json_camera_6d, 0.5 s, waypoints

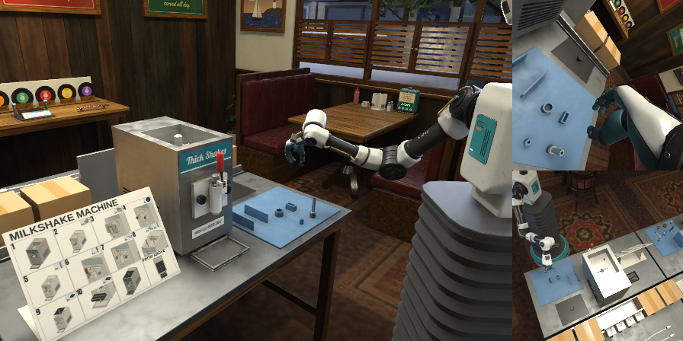R 163 -35 1516, 15 84 51, -67 -29 68, 32, tips 15 24 124, 24 71 125, 6 71 125, -10 40 66, -21 39 59. Base. Camera 759, 3 -93 -36
{"arm": {"position": [0.163, -0.035, 1.516], "rotation": [-0.723, 0.450, -0.523, -0.673, -0.290, 0.680], "gripper": 0.032, "thumb": [0.015, 0.024, 0.124], "index": [0.024, 0.071, 0.125], "middle": [0.006, 0.071, 0.125], "ring": [-0.010, 0.040, 0.066], "little": [-0.021, 0.039, 0.059]}, "base": [0.000, 0.000, 0.000]}

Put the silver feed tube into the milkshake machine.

{"arm": {"position": [0.234, 0.074, 1.544], "rotation": [-0.817, 0.373, -0.440, -0.558, -0.319, 0.766], "gripper": 0.035, "thumb": [0.015, 0.022, 0.124], "index": [0.024, 0.071, 0.125], "middle": [0.006, 0.072, 0.125], "ring": [-0.010, 0.040, 0.066], "little": [-0.021, 0.039, 0.060]}, "base": [0.000, 0.000, 0.000]}
